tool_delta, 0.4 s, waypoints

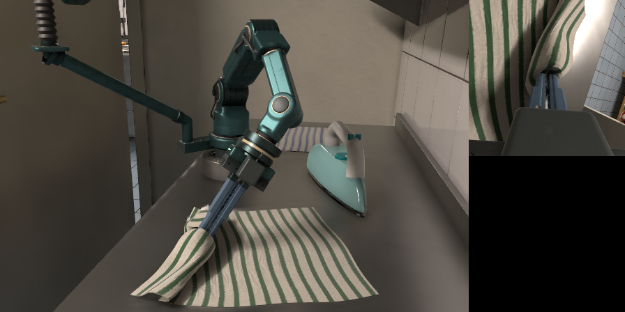R -41 332 633, -54 80 -26, -83 -56 -3, 3. Camera 379, 0 31 95, 100 0 0

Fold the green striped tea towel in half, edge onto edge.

R500490494500500500497
